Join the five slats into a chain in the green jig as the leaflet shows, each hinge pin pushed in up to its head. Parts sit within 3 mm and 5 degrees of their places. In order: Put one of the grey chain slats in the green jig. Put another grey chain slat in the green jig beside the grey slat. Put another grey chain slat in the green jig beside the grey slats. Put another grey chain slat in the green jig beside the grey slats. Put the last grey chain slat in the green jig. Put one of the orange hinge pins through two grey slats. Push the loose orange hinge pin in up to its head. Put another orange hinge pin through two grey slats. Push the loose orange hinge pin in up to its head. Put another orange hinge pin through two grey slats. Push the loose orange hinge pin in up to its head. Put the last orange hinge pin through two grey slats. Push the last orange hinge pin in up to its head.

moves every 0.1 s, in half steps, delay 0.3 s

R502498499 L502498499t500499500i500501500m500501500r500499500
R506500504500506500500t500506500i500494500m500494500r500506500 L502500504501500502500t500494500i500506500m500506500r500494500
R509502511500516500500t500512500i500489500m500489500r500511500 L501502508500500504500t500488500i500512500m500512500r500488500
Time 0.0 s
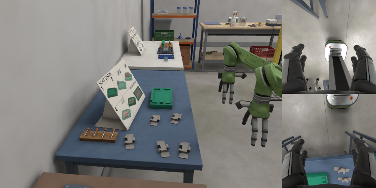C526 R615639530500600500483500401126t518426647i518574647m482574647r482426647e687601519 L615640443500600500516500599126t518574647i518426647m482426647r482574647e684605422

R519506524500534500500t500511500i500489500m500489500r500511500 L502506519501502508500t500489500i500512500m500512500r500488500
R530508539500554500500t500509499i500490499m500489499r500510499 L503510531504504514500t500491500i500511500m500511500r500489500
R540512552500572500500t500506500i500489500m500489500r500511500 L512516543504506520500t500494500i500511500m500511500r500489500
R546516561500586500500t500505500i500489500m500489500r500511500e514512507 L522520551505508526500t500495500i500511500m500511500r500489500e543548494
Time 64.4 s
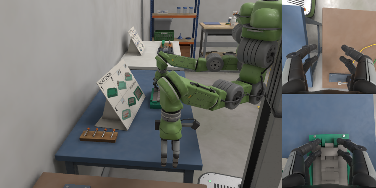C526 R532655603504591542599500490041t518471647i518528647m482532647r482470647e605601566 L522630397500600500493500400065t518540646i518460647m482460646r482540647e580594440

R503502503m500464486r500532488
Rm500463486
hold
Rm500463485
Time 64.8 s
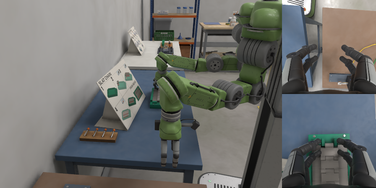C526 R532656603504591542599500490041t518471647i518528647m482532647r482470647e605602566 L522630397500600500493500400065t518540646i518460647m482460646r482540647e580594440

Rm500462485r500533488
Rt500494500i500506500m500468487r500527490 Lt500505500i500495500m500495500r500505500
Rt500489500i500512500m500473490r500521492
Rm500475491r500520493
R501500502t500494500m500477492r500519494
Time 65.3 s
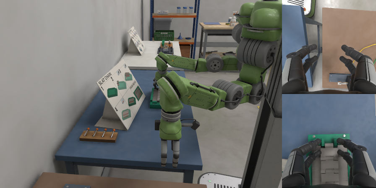C526 R532656603504591542599500490041t518471647i518528647m482531647r482470647e606602566 L522630397500600500493500400065t518540646i518460647m482460646r482540647e580594440

Rm500479492r500517494 Lm500499500r500501500
Rm500480493r500516495
Rm500482494r500514496
Rm500483495r500513497
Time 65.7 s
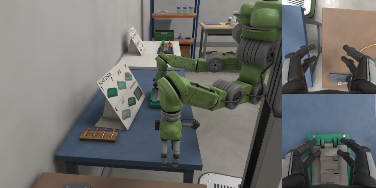C526 R532657603504591542599500490062t518461647i518539647m482531646r482469646e606602566 L522630397500600500493500400074t518545646i518455647m482456646r482544647e580594440

Rm500485496r500511498
Rm500487497r500510498
Rm500488497r500508499
Rm500490498r500506499
Rm500491498r500505499
Rm500492499r500503500
Rm500494499r500502500
Rm500495500r500501500
Rm500497500r500499501
Rm500498500r500498501
Rm500499500r500497501
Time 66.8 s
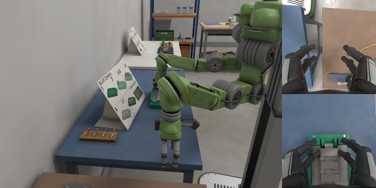C526 R532657603504591542599500490063t518460647i518540647m482532645r482468646e606602566 L522630397500600500493500400074t518545646i518455647m482456646r482544647e580594440

Rm500501500r500495500
Rm500502501r500495500
Rm500503501r500496500
R503490501m500503501 L502498505
